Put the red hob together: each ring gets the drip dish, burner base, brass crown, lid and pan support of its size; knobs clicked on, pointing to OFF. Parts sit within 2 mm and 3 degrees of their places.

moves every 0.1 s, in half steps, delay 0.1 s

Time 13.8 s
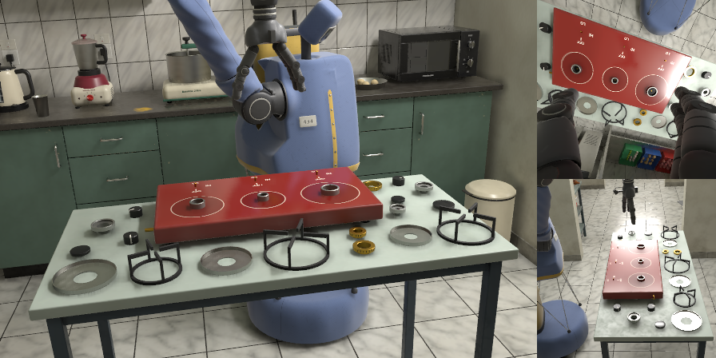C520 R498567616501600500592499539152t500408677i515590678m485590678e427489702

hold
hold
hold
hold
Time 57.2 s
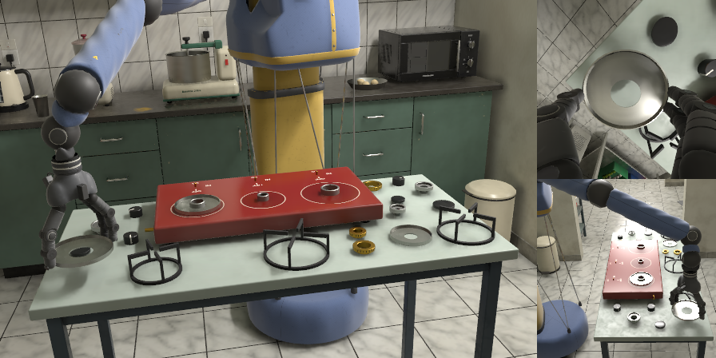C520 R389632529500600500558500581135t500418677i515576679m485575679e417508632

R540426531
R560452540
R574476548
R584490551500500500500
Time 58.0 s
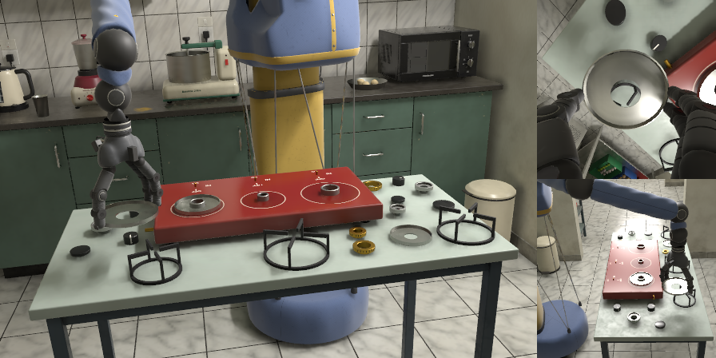C520 R416619545499600499558502581135t500418677i515576679m485575679e395492645

R583498549
R584498550
R584496550
R583494549
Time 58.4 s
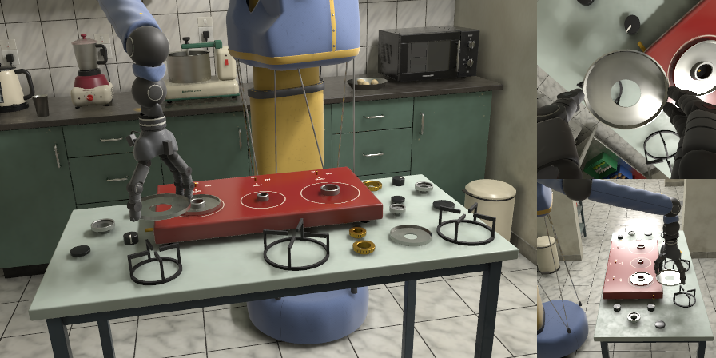C520 R434619554499600499558501581135t500418677i515576679m485575679e393492647

R584494550
R585496548
R585498548
R584498550
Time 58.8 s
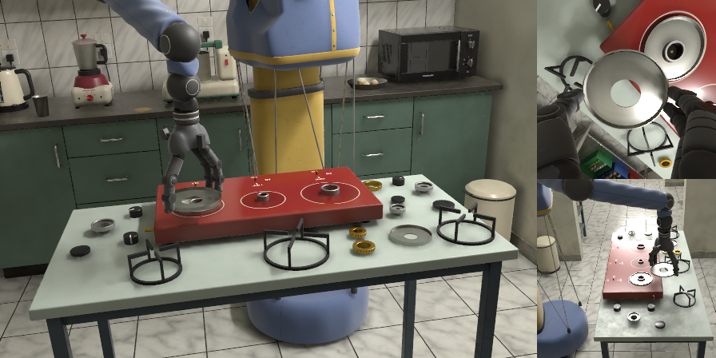C520 R452619563499600499558501581135t500418677i515576679m485575679e393493647

R582496550e525478480
R584492547
R586490546
R584494550
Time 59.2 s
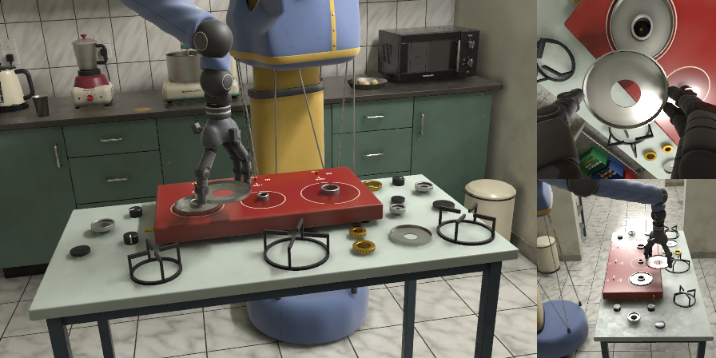C520 R470619573499600499558501581135t500418677i515576679m485575679e398490643

R584494550
R580494549e533500477
R579498551e536500477
R582496550e537502475
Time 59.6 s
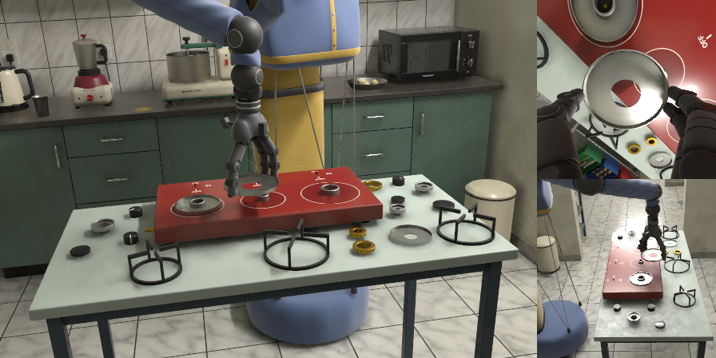C520 R485619581499600499558501581135t500418677i515576679m485575679e404490639

R582496550e541508475
R583494549e547502474
R583500553
R583498549
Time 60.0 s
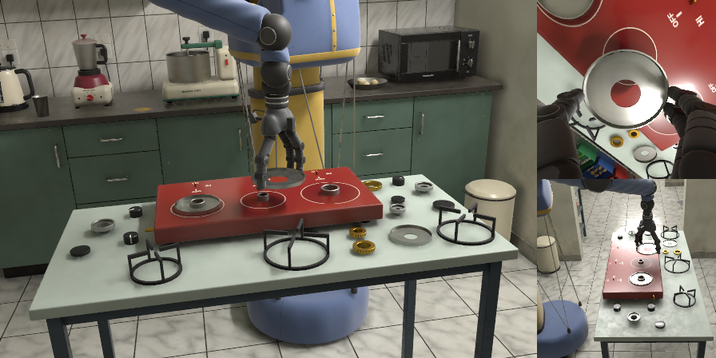C520 R505619592499600499558501581135t500418677i515576679m485575679e413490633

R584498550
R584494547
R581494548e560502474
R580500545e565504474
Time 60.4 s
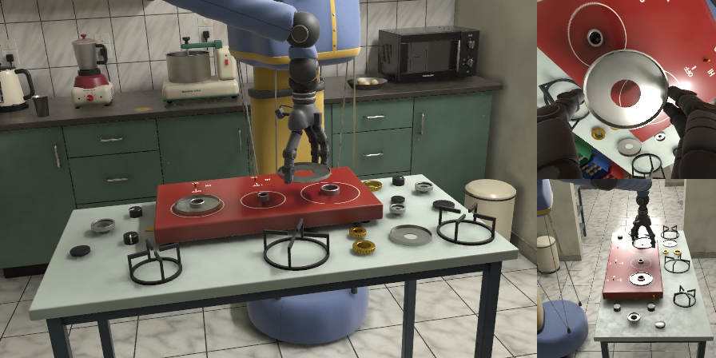C520 R523619602499600499558501581135t500418677i515576679m485575679e425492627

R575508542e564512476
R556528536e548528483
R535540524e533530491
R516542512
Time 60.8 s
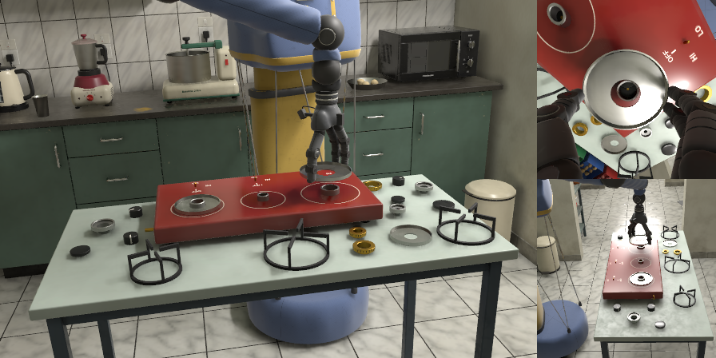C520 R536622608499600499558501581135t500418677i515576679m485575679e438494622

R509532505
R502524505
R501508503
R501500503
